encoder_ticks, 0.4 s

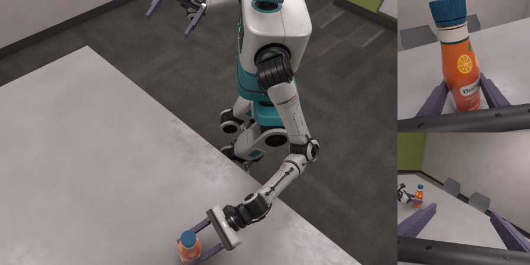R joints 63 14 -33 130 -121 76 10, 395 94 457, 40 89 -23, 91 -35 23, 128. L joints -33 19 60 103 64 -37 151, 302 706 72, 79 46 -41, 50 -86 0, 66. Torso joints 329. Camera 254 897 996, 3 -57 -82, -100 -5 0
2767,2208,1674,3532,670,2914,2165,128,1677,2267,2735,3220,2780,1630,3766,66,329

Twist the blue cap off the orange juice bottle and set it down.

2767,2208,1674,3532,670,2914,2165,128,1677,2267,2737,3224,2777,1626,3771,57,329
